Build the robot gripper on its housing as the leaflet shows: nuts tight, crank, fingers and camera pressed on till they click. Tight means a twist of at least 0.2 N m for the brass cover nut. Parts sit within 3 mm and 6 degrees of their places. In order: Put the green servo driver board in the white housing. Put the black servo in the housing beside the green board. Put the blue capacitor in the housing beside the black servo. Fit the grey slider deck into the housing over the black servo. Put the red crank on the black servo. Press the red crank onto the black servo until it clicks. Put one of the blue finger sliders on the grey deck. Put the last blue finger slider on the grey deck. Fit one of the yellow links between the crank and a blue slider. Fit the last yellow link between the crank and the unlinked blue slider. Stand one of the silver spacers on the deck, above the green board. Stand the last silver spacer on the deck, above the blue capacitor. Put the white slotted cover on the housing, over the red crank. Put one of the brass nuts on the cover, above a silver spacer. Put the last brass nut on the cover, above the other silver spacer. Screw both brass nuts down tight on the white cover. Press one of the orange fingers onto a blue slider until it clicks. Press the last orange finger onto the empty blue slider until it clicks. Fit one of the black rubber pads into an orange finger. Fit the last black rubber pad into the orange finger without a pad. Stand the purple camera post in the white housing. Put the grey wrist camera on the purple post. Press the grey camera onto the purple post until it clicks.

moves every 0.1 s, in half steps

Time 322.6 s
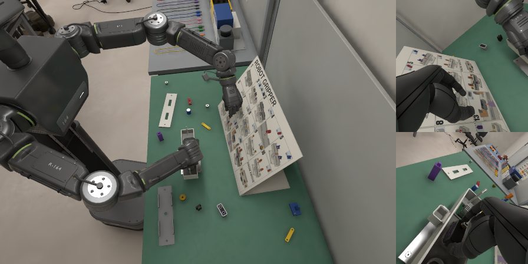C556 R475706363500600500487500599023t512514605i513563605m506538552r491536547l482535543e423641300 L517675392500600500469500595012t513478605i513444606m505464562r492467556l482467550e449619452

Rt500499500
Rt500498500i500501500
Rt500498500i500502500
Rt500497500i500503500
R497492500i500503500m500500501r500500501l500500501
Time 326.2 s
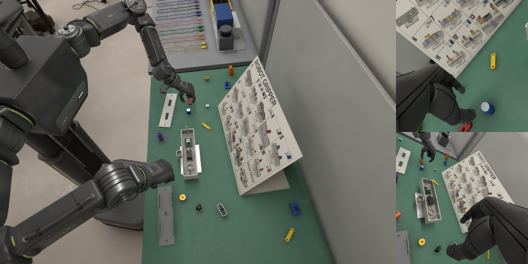C556 R462652313500600500567499574029t512511605i512568605m505537562r492534556l482533550e384612257 L472706435500600500400500506020t513483605i513438606m505464562r492467556l482467550e419623495

hold
hold
hold
hold
hold
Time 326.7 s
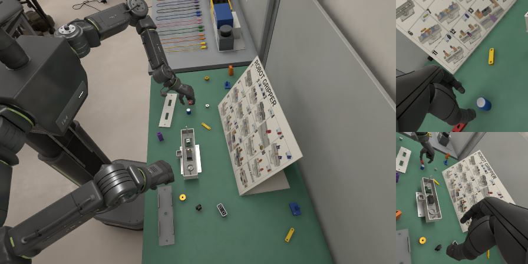C556 R462652312500600500567500575029t512511605i512568605m505537562r492534556l482533550e383612257 L472709436500600500400500505020t513483605i513438606m505464562r492467556l482467550e420624494

L497514489501500499500
L494530480
L493544479
L494550486
L496544493
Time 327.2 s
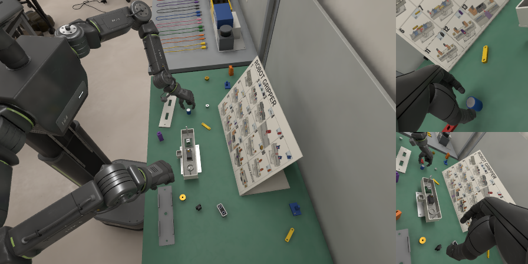C556 R462652312500600500567500575029t512511605i512568605m505537562r492534556l482533550e383612257 L471715433500600500400500506020t513483605i513438606m505464562r492467556l482467550e423627491

L497534497
L497520500
hold
hold
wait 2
Lt500493500i500506500
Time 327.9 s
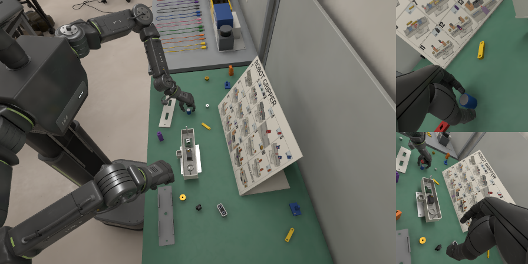C556 R462652312500600500567500575029t512511605i512568605m505537562r492534556l482533550e383612257 L471719433500600500400500505020t513483605i513438606m505464562r492467556l482467550e424629490

hold
Lt500494500i500507500
Lt500495500i500507500
Lt499496500i500507500
Lt500497499i500504499
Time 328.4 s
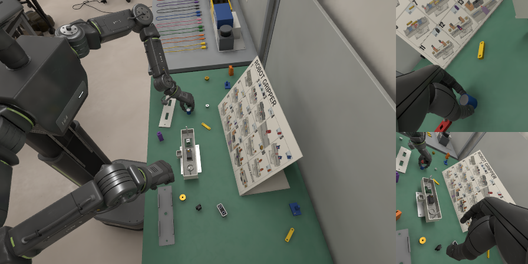C556 R462652312500600500567500575029t512511605i512568605m505537562r492534556l482533550e383612257 L471719433500600500400500505009t513476605i513445606m505464562r492467556l482467550e424629490

Lt501492497i501508497m500500498r500499498l501500499
Lt501491497i501508497m500500497r500500497l501500498
Lt501490497i502509497
Li501509498m500500497r500500498l500500498
Lt500491498r500500498l500500498
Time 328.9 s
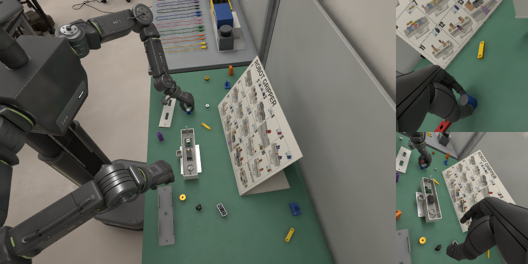C556 R462652312500600500567500575029t512511605i512568605m505537562r492534556l482533550e383612257 L471719433500600500400500505008t513475604i513446606m505463559r492466553l482467548e424629490

Lm500500497r500500498
Lr500500498l501499498
hold
Lt501491498m500500498r500499498l500499498
L497488497
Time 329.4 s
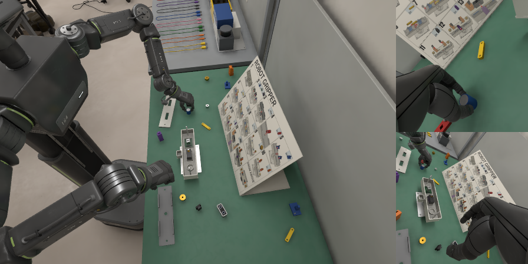C556 R462652312500600500567500575029t512511605i512568605m505537562r492534556l482533550e383612257 L471719433500600500400500505008t513476605i513446606m505463555r492466550l482466544e424629490

L493468493
L483444480500502500500e497474508
L464422459500508500500m500499499r500499499e497470508
L449410432500516500500e507466501
L437410407500524500500
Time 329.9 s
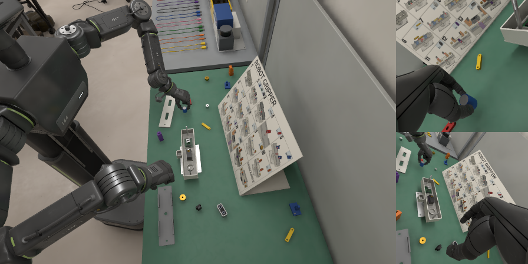C556 R462652313500600500567500575029t512511605i512568605m505537562r492534556l482533550e383612257 L466707426501600500400501510009t513475605i513446606m505462554r492465548l482466544e424625491

L437418387500530500500
L443428370500534500500
L454440359500538500500e577484419
L468450350499540501500
L487458346499542501500
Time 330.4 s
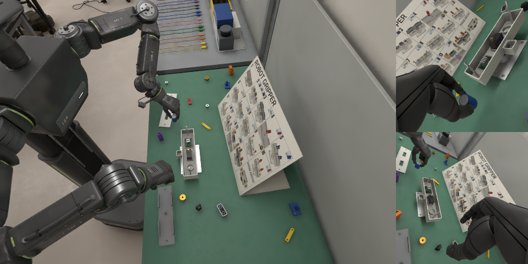C556 R462652312500600500567500575029t512511605i512568605m505537562r492534556l482533550e383612257 L458696404501600500404501529009t513475605i513446606m505462554r492465548l482466544e434622481

L504466343499542501500
L522474342500540500500e572484371
L537480343500540500500e562480372
L553488347500536500500e550486370
L564496353497534500500e539492370
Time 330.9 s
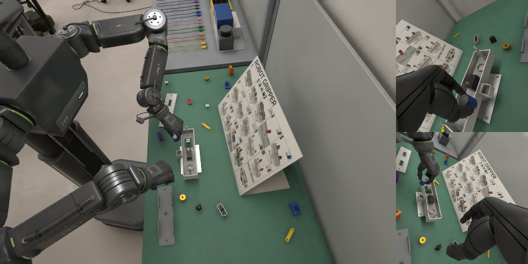C556 R462652312500600500567500575029t512511605i512568605m505537562r492534556l482533550e383612257 L463691372500600501416499555009t513475605i513446606m505462554r492465548l482466544e447619458

L572504362497526500500
L573512378496520499500
L563518402
L548526432
L531526460
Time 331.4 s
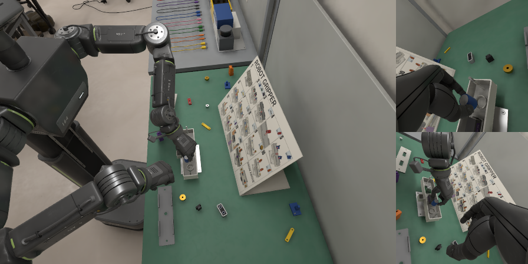C556 R462652312500600500567500575029t512511605i512568605m505537562r492534556l482533550e383612257 L475694351499600501423499564009t513475605i513446606m505462554r492465548l482466544e451621437

L517524483
L508516494499500499500
L504510501
L500504503
hold
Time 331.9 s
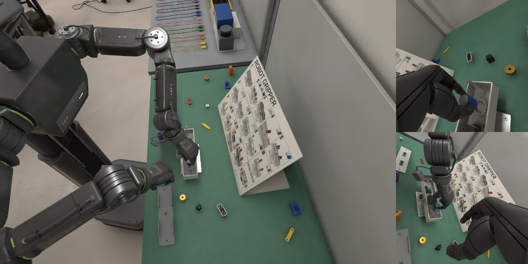C556 R462652312500600500567500575029t512511605i512568605m505537562r492534556l482533550e383612257 L477697349500600500423500564009t513475605i513446606m505462554r492465548l482466544e451623434

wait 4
L499498504
hold
hold
hold
L497510500
L496522499
L496532499
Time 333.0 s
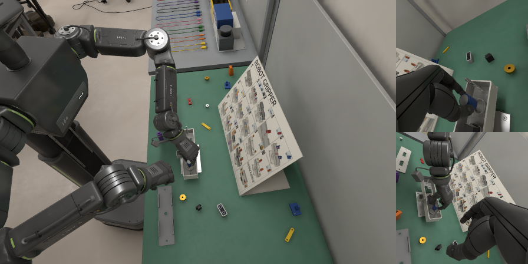C556 R462652312500600500567500575029t512511605i512568605m505537562r492534556l482533550e383612257 L477698350500600500423500564009t513475605i513446606m505462554r492465548l482466544e451624434

L496534499e497520489
L497530500e497516492
L497522503e499510490
L497514503
L497510503
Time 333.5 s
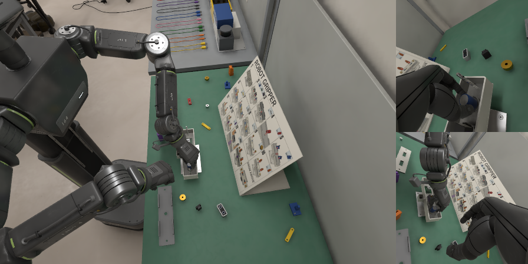C556 R462652312500600500567500575029t512511605i512568605m505537562r492534556l482533550e383612257 L476704349500600500423500564009t513475605i513446606m505462554r492465548l482466544e451627433

L499510501
L499510501
L499510501
L497508503
hold
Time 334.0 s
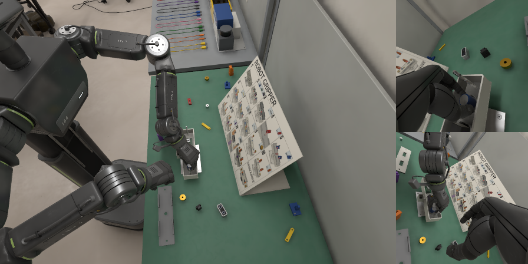C556 R462652312500600500567500575029t512511605i512568605m505537562r492534556l482533550e383612257 L476706349500600500423500564009t513475605i513446606m505462554r492465548l482466544e451629432

L497502503
hold
hold
Lt500494499i501508498
Lt500498500i500503500
Lt500501500i500499500
